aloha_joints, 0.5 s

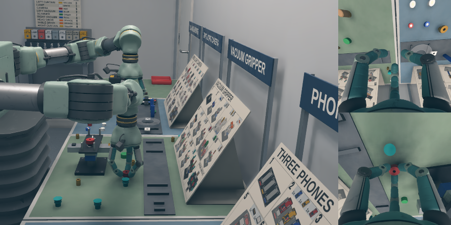R joints 93 19 -102 101 -118 94 94, 468 -40 23, 0 0 -100, -77 64 0, 20, tips 0 -19 146, 15 8 147, -15 9 146. L joints 89 57 -72 105 -137 135 115, 467 325 149, 0 0 -100, -44 90 0, 35, tips 0 25 147, 23 -13 146, -22 -13 146. Torso joints 330. Base. Camera 504 -1087 523, 8 96 -28, 100 -7 4
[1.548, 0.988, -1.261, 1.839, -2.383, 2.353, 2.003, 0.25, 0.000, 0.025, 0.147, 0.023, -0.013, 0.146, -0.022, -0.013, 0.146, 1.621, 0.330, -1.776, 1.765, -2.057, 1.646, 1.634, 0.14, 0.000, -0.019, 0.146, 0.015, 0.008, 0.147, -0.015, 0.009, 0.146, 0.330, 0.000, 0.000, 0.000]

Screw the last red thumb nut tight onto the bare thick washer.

[1.548, 0.988, -1.261, 1.839, -2.383, 2.353, 2.003, 0.25, 0.000, 0.026, 0.147, 0.023, -0.013, 0.147, -0.023, -0.013, 0.147, 1.760, 0.320, -1.790, 1.784, -1.927, 1.653, 1.056, 0.04, 0.000, -0.008, 0.141, 0.001, 0.001, 0.139, -0.001, 0.001, 0.138, 0.330, 0.000, 0.000, 0.000]
